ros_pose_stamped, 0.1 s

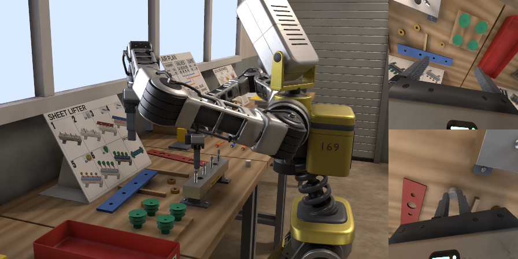R 376 -251 33, -1 0 -100, -30 95 0, 21. L 430 150 248, 0 0 -100, 0 100 0, 110. Base. Camera -4 1193 526, 25 -94 -24, -96 -27 2
right_pose: {position: {x: 0.3760, y: -0.2514, z: 0.0332}, orientation: {x: 0.154, y: -0.988, z: -0.002, w: 0.002}}
right_gripper: {position: 0.0205}
left_pose: {position: {x: 0.4298, y: 0.1498, z: 0.2480}, orientation: {x: 0.000, y: -1.000, z: 0.000, w: 0.000}}
left_gripper: {position: 0.1100}
base: {forward: 0.0000, left: 0.0000, turn_left: 0.000}

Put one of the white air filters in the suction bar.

right_pose: {position: {x: 0.3754, y: -0.2492, z: 0.0432}, orientation: {x: 0.158, y: -0.987, z: -0.002, w: 0.002}}
right_gripper: {position: 0.0139}
left_pose: {position: {x: 0.4297, y: 0.1498, z: 0.2481}, orientation: {x: 0.000, y: -1.000, z: 0.000, w: 0.000}}
